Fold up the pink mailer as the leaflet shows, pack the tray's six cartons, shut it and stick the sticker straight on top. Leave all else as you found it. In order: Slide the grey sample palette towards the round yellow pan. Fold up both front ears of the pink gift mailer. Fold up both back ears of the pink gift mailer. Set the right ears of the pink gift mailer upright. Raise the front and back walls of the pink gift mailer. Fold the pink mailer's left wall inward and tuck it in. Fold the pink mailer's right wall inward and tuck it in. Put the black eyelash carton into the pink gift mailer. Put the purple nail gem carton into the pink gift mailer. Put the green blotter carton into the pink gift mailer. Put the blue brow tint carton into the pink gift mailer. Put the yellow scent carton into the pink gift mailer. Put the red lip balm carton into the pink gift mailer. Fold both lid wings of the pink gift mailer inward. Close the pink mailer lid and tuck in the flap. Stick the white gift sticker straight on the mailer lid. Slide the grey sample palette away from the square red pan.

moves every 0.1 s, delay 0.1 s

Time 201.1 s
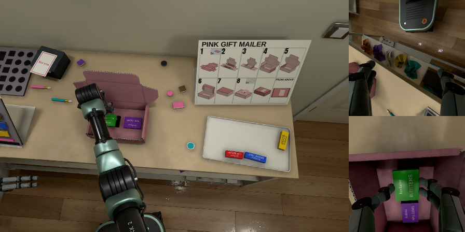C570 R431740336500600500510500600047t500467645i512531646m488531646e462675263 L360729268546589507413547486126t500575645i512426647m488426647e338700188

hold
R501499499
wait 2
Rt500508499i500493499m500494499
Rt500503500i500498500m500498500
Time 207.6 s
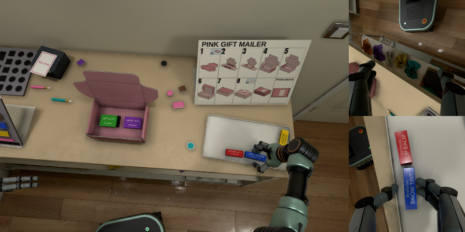C570 R585744296468594509527500596033t500475644i512525646m488525645e563666226 L360729268546589507412546486126t500575645i512426647m488426647e338700188

Rt500493503
Rt500495502i500498501m500498501
R500500498m500497501
Rm500496500
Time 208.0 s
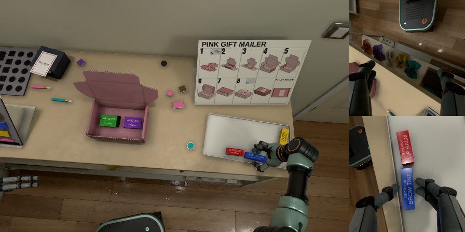C570 R585744296469594509527500596034t500475645i512525646m488526646e564666226 L360729268546589507413546486126t500575645i512426647m488426647e338700188

Ri500496500m500496500
Rt500498501i500496500m500495500
Ri500496500
Ri500496500m500496500
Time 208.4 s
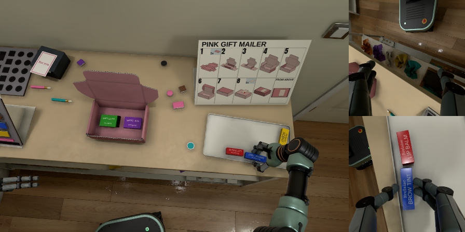C570 R585744296469594509527500596028t500475645i512520646m488521646e563666226 L360729268546589507412546486126t500575645i512426647m488426647e338700188

Ri500496500m500495500
Ri500496500
Ri500496500m500495500
Ri500495500m500495500
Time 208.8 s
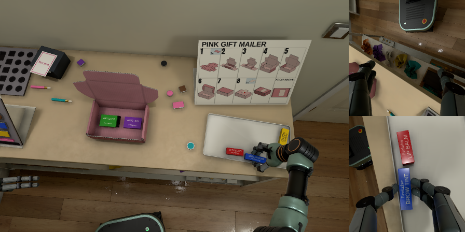C570 R585744296469594509527500596023t500475645i512516646m488516647e563666226 L360729268546589507412546486126t500575645i512426647m488426647e338700188

Ri500495500m500499500
Rt500501500i500499499m500499499
Rt500505499i500498498m500497498
Rt500508498i500496498m500494498
Rt500508498i500495498m500494498
Ri500494498
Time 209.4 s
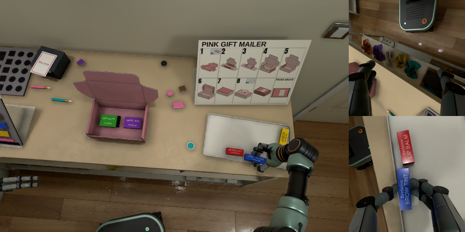C570 R585744296469594509527500596020t500476645i512513646m488514646e564666226 L360729268546589507412546486126t500575645i512426647m488426647e338700188

R500490499m500494498
R499467498
R492449501t500504499i500496499m500495499
R474452507500498501500t500505499
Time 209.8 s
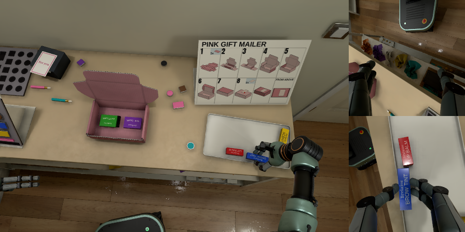C570 R585736296469595509527500596020t500476645i512513646m488513646e567660223 L360729268546589507412546486126t500575645i512426647m488426647e338700188

R457464513499497503500t500506498i500495498m500495498
R446480517499497504500t500507498m500494498
R441492519500497503500
R438496519501496503500t500505499i500497499m500496499
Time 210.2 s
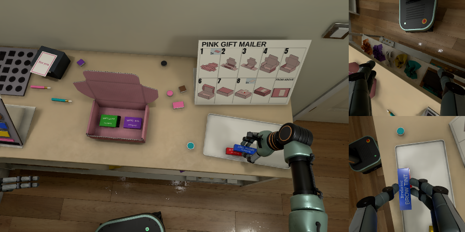C570 R566723302466594507524502597020t500476645i512513646m488513646e571648223 L360729268546589507413546486126t500575645i512426647m488426647e338700188

R438495518501497502500
R439495516501498502500
R438495516502498502500m500496498
R440495516502498501500
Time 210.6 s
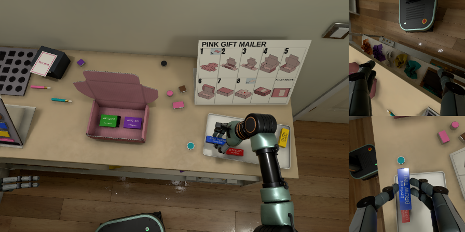C570 R540722311463593506519501598020t500476645i512513646m488513647e564665227 L360729268546589507412546486126t500575645i512426647m488426647e338700188

R440496516502498500500
R440497513502498500500
R439498512
R441498512502499499500
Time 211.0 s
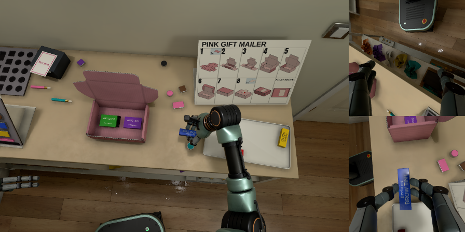C570 R514721318462592508517498599020t500476645i512513646m488513646e549682235 L360729268546589507412546486126t500575645i512426647m488426647e338700188

R441498513
R439499514501499499500
R438500514501499498500
R438499513501499498500
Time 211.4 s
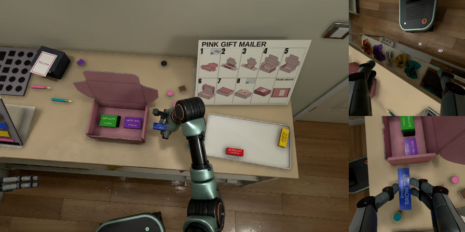C570 R488721324463593509515497599020t500476645i512513646m488513646e525693244 L360729268546589507412546486126t500575645i512426647m488426647e338700188

R438498512500499498500
R439499512500498499500
R438500512500498499500
R437502514499498498500
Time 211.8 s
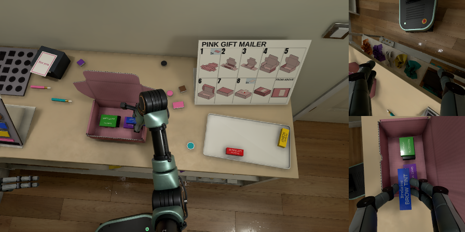C570 R461721330465593508513497599020t500476645i512513646m488513646e497696252 L360729268546589507412546486126t500575645i512426647m488426647e338700188

R439502514498498498500t500506499i500496499m500495499
R440502513498498499500t500507498i500495498m500495498
R449502510499498499500t500508498m500494498
R472501505
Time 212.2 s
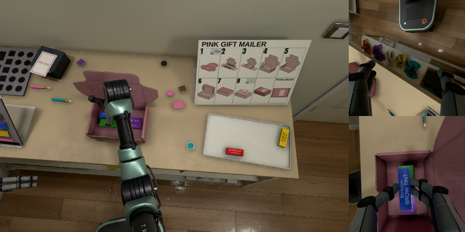C570 R435723336468595503510500600020t500476645i512513646m488513646e475687259 L360729268546589507413546486126t500575645i512426647m488426647e338700188

Ri500494498m500493498
Rm500494498
Rt500505498i500496499m500495498
hold
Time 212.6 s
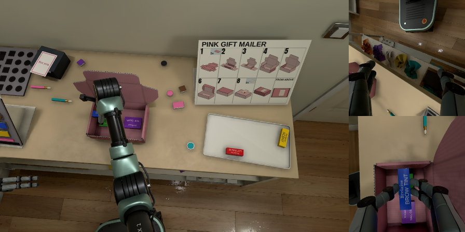C570 R430723337468595503509500600020t500476645i512513646m488513647e470683260 L360729268546589507413547486126t500575645i512426647m488426647e338700188

hold
R502499500m500496499
R503499500
hold
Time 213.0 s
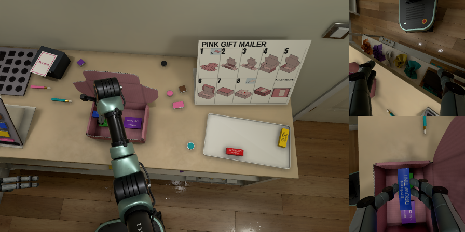C570 R431723338468595503509499600020t500476645i512513646m488513647e470683260 L360729268546588507413547486126t500575645i512426647m488426647e338700188

hold
hold
R501514500499501500500
R502528501
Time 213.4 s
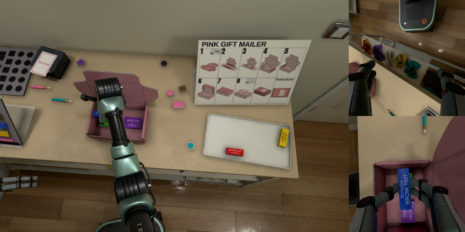C570 R431723338468595504509499600020t500476645i512513646m488514647e471683260 L360729268546588507413547486126t500575645i512426647m488426647e338700188

R502530500
R501524499500500501500t500507498m500494498
R500516498t500506499m500495499
R501511498
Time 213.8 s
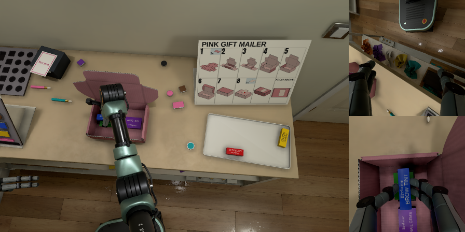C570 R431736338467595502510501600020t500476645i512513646m488513647e472684260 L360729268546589507413547486126t500575645i512426647m488426647e338700188

R501504499m500495498
hold
hold
Rt500504499i500497499m500497499
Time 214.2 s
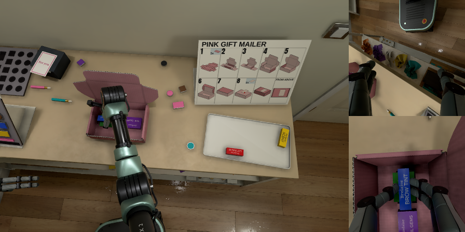C570 R431738338467594503510501600020t500476645i512513646m488513647e472684260 L360729268546589507413547486126t500575645i512426647m488426647e338700188

Rt500502500i500499500m500499500
Rt500499500i500501500m500501500
Rt500498500i500502500m500502500
Rt500497500i500504500m500503500
Rt500496500i500505500m500505500
Rt500492500i500514500m500514500
Rt500495500i500512500
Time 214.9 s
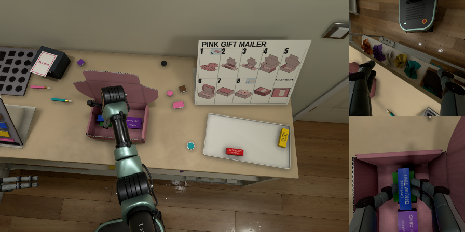C570 R431738338467595503510501600027t500473646i512517647m488517647e472684260 L360729268546589507413547486126t500575645i512426647m488426647e338700188

Rt500499500
Rt500502500
R501496499
R502477499
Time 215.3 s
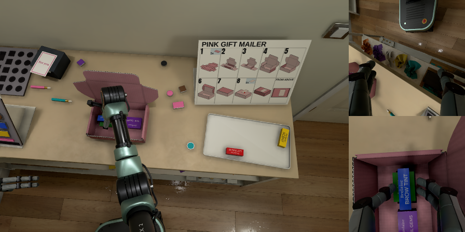C570 R431738338467594503510501600043t500469646i512528647m488529647e472684260 L360729268546588507413547486126t500575645i512426647m488426647e338700188

R507458498501500499500
R524460496504497499500
R543473493506493498500
R556486492507490498500
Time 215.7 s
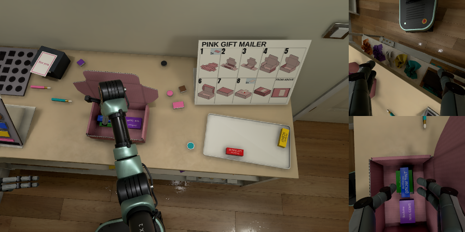C570 R435725338468595505508498600042t500470646i512529647m488529647e473686259 L360729268546588507413547486126t500575645i512426647m488426647e338700188

R560492492507489498500
R561496491507489497500
R563497491508489496500
R563498492507489496500
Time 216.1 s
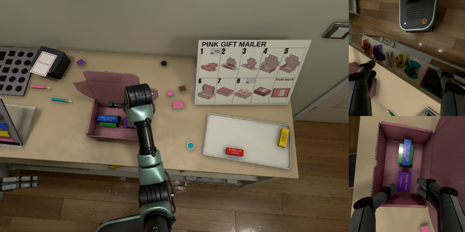C570 R460720334471595511493487599042t500470646i512529647m488529647e489693254 L360729268546588507413547486126t500575645i512426647m488426647e338700188

R562498492506489496500
R562497492506489495500
R563497492506488494500
R563497492505488494500
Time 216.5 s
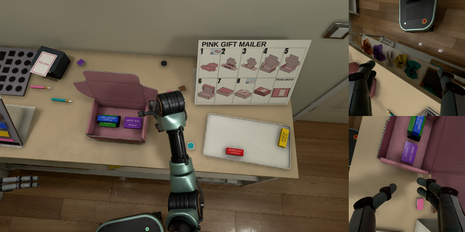C570 R487720331475595516476477594042t500470646i512529647m488529647e513695249 L360729268546588507413547486126t500575645i512426647m488426647e338700188

R562498491504489494500
R562499492504489494500
R561500493504488494500
R561501493504488493500
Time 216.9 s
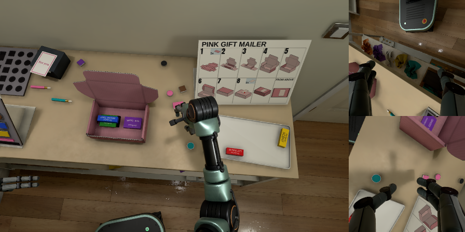C570 R514719328480596519457474587042t500470646i512529647m488529647e537688242 L360729268546588507413547486126t500575645i512426647m488426647e338700188

R562502492504488492500
R560503491503489493500
R561504492503489492500
R560504492503488492500
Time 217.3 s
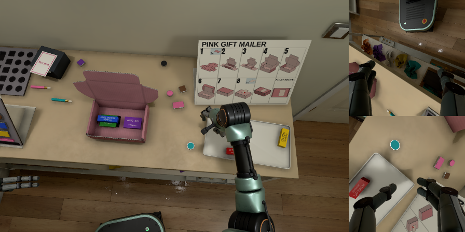C570 R541720325487597521440475576042t500470646i512529647m488529647e554675234 L360729268546589507413547486126t500575645i512426647m488426647e338700188

R561503492503488491500
R560502491503488491500
R561502490502488491500
R561502491502489491500
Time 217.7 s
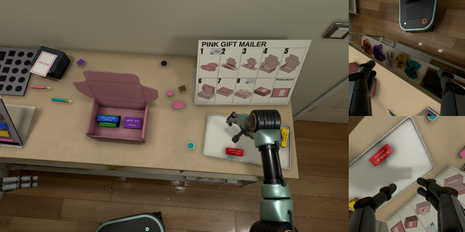C570 R567722322495597523425481563042t500470646i512529647m488529647e564664228 L360729268546589507413546486126t500575645i512426647m488426647e338700188

R560502492503489491500
R562502491503488490500
R561502489503489490500
R560502489503489489500
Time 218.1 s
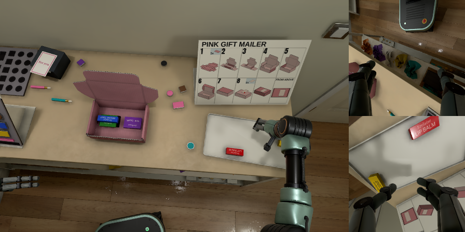C570 R594724318503596526413489549042t500470646i512529647m488529647e566658227 L360729268546589507413546486126t500575645i512426647m488426647e338700188

R555501490503490490500
R534501494501494494500
R511500498500498497500
hold
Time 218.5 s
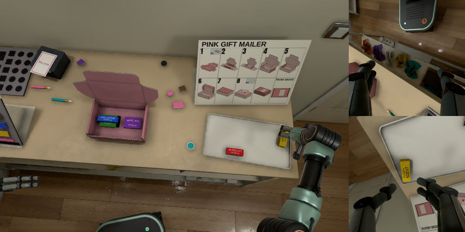C570 R616725314511595531407499536042t500470646i512529647m488529647e565658231 L360729268546589507412546486126t500575645i512426647m488426647e338700188

hold
hold
hold
R498498498
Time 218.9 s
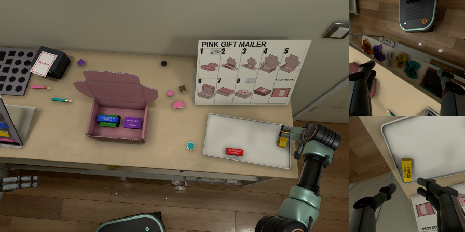C570 R616725314512595530407500536042t500470646i512529647m488529647e565659231 L360729268546589507412546486126t500575645i512426647m488426647e338700188

R497497498
hold
hold
R499499499
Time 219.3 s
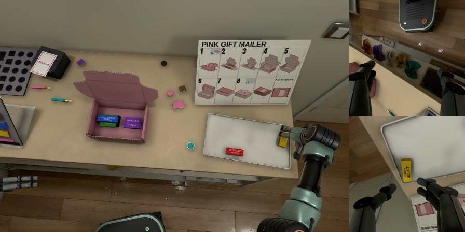C570 R616725314512595530407500536042t500470646i512529647m488529647e565658230 L360729268546589507412546486126t500575645i512426647m488426647e338700188

hold
R498507499
R498523499
R497535500500501500500
R497536501
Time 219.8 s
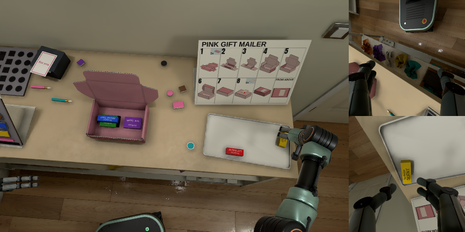C570 R616729314512595530407500536042t500470646i512529647m488529647e564661232 L360729268546589507412546486126t500575645i512426647m488426647e338700188

R497530500
R499519499
R500510499
R499504499
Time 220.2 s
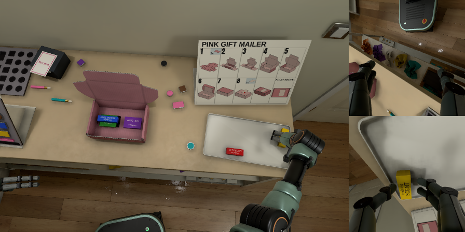C570 R615743315512595530407500537042t500470646i512529647m488529647e558667238 L360729268546589507412546486126t500575645i512426647m488426647e338700188

hold
hold
Rt500503500i500497500m500496500
Rt500505500i500495500m500494500
Rt500505500
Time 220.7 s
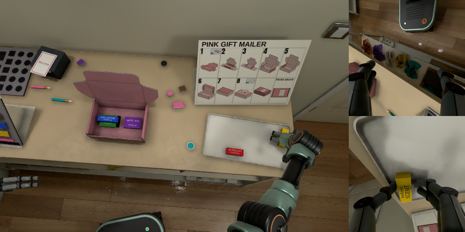C570 R615744315512595530407500537041t500470646i512528646m488529647e557667240 L360729268546589507412546486126t500575645i512426647m488426647e338700188

Rt500505500i500495500m500494500
Rt500505500i500495500m500494500
Rt500505500i500495500m500494500
Rt500505500i500495500m500494500
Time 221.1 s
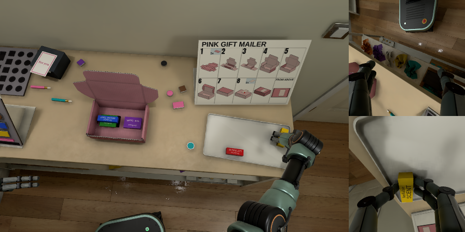C570 R615744315512595530407500537029t500477646i512523646m488521647e557667240 L360729268546589507412546486126t500575645i512426647m488426647e338700188

Rt500500499i500495500m500499499
Rt500503499i500499500m500497499
Rt500506498i500497499m500495498
Rt500510497i500496498m500493498
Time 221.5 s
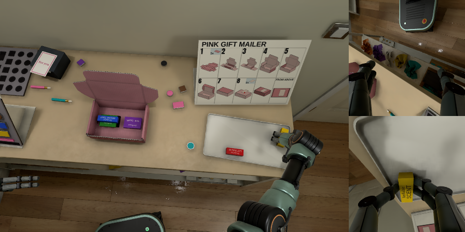C570 R615744315512595530407500537025t500477646i512520647m488520647e557667240 L360729268546589507412546486126t500575645i512426647m488426647e338700188

Rt500510497i500494498m500492498
hold
hold
R500476499501501500500
R499454499
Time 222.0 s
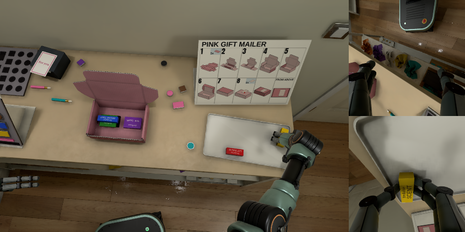C570 R615743315512595530407500537024t500479645i512520646m488519647e557667240 L360729268546589507412546486126t500575645i512426647m488426647e338700188

R490449499500504500500
R474460501500508500500
R461470503500511501500
R448480506501514501500
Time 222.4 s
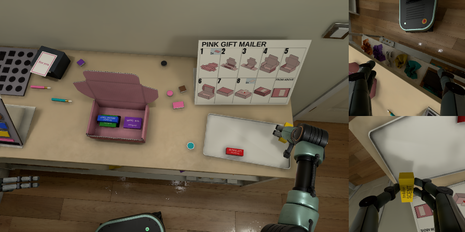C570 R608725315515594529411500545024t500479645i512520646m488519647e566658228 L360729268546589507412546486126t500575645i512426647m488426647e338700188

R439488507502516501500
R434491508504517501500
R435490509507517501500
R435490509509516501500
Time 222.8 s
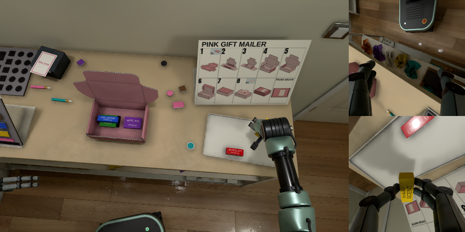C570 R583720319521593529424497565024t500479645i512520646m488519647e569652223 L360729268546589507412546486126t500575645i512426647m488426647e338700188

R436492509510514501500
R437493510511513502500
R437494511511512502500
R437496510510511502500
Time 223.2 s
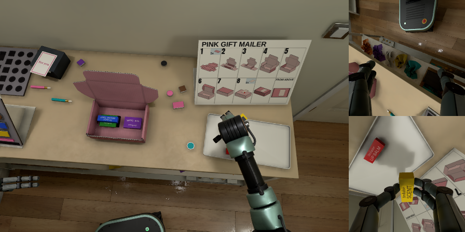C570 R556717324527589538439485578024t500479645i512520646m488519647e563668225 L360729268546589507412546486126t500575645i512426647m488426647e338700188

R437498509507511502500
R437499508504511503500
R437499508502511503500
R437501507500512503500
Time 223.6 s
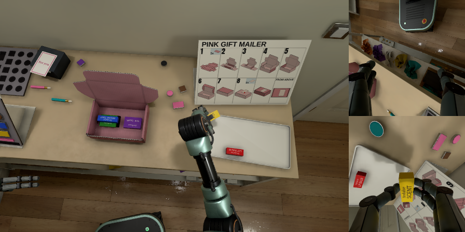C570 R529717329530586541453476585024t500479645i512520646m488519647e537693232 L360729268546589507412546486126t500575645i512426647m488426647e338700188

R437504506498513503500
R435505506496513503500
R434504506495513503500
R436503505494514503500
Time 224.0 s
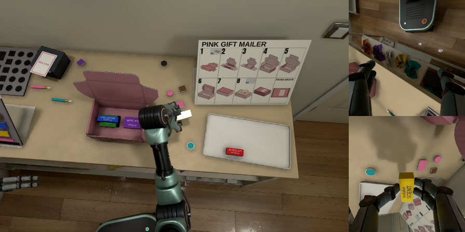C570 R501719332533589531471478593024t500479645i512520646m488519647e500701242 L360729268546589507412546486126t500575645i512426647m488426647e338700188

R436503505493514503500
R436504506491515503500
R438505505491515502500
R444504504492513502500
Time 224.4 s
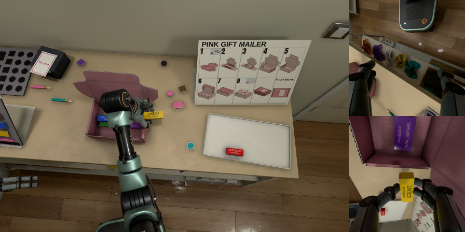C570 R474721334534593513493489599024t500479645i512520646m488519647e474692251 L360729268546589507412546486126t500575645i512426647m488426647e338700188

R452503503493511502500
R460503503494510502500
R476502501496506502500
R491500499
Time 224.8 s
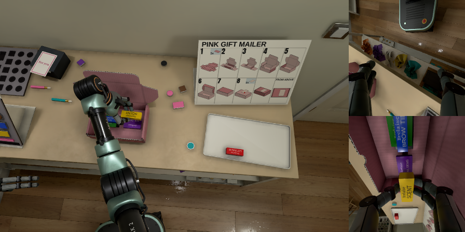C570 R453722336534594498510499600024t500479645i512520646m488519647e463677262 L360729268546589507413547486126t500575645i512426647m488426647e338700188

hold
hold
hold
hold
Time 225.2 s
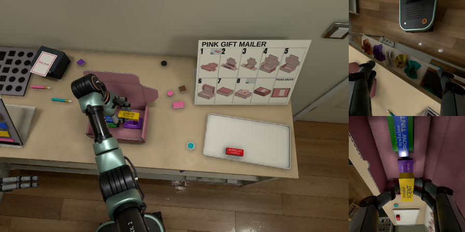C570 R452722336532595497510500599024t500479645i512520646m488519647e462675263 L360729268546589507413547486126t500575645i512426647m488426647e338700187

R502499500
R503500500
R503500499
hold
hold
